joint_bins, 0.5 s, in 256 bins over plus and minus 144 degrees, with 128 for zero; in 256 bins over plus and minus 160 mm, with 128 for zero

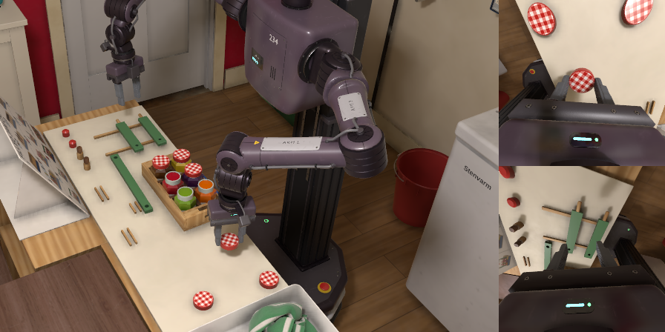R joints 119 78 -127 115 -74 10 17, 395 -329 139, 0 17 -98, -94 -34 -5, 55. L joints 96 65 -112 117 -73 -6 32, 398 283 85, 1 0 -100, 95 -31 1, 48. Torso joints 691. Base. Camera 1029 1237 1280, -44 -63 -64, -85 53 7

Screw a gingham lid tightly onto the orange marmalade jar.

128 128 128 128 128 128 128 128 136 110 126 135 129 133 191 88 129 128 128 128
